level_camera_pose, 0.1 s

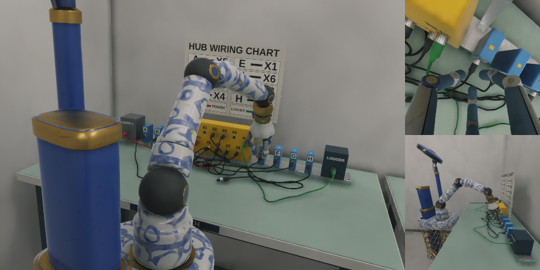R 255 452 1232, 12 94 31, 94 -1 -34, 29, tips 0 -23 146, 19 11 146, -20 12 147. Base. Camera 545, 2 31 95, 100 -6 0
R564613558512594531594499466029t500500500i500500500m500500500 B500500500

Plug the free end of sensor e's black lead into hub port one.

R562605556507597525600493501028t500501500i500501500m502500500
